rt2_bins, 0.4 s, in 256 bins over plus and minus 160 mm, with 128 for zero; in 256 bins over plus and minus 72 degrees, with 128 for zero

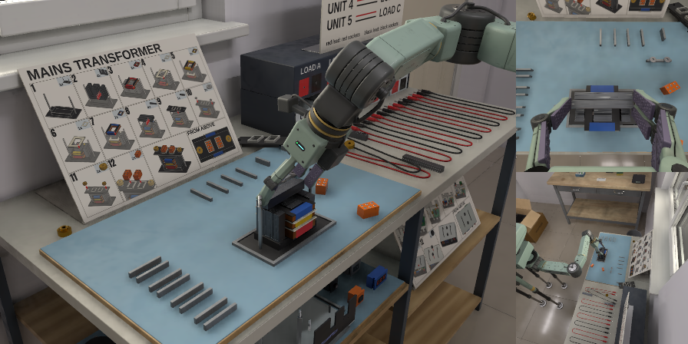R 741 287 106, 50 -7 -86, -14 -99 0, 95. Base. Camera 340 949 512, 51 -74 -44, -82 -57 0

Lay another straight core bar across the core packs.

0 129 127 125 128 128 128 72 128 128 128
